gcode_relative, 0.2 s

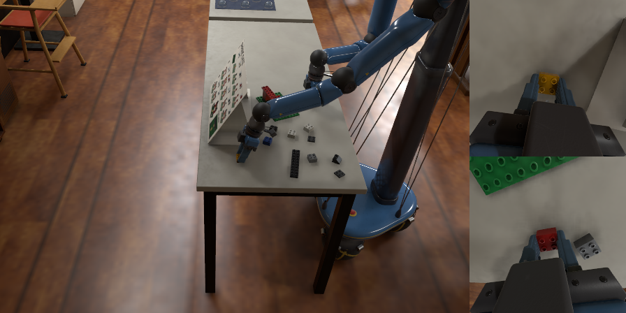R 352 -65 21, 0 0 -100, 25 -97 0, 31. L 688 325 22, 31 3 -95, 10 -100 0, 30. Base. Camera 777 1619 1203, -4 -74 -67, -100 2 4

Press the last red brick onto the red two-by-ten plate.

T1 G91 G1 X0.3 Y0.1 Z0.1 A0.0 B0.0 C0.0 S0.0
T2 G91 G1 X0.0 Y0.0 Z0.0 A0.0 B0.0 C0.0 S0.0
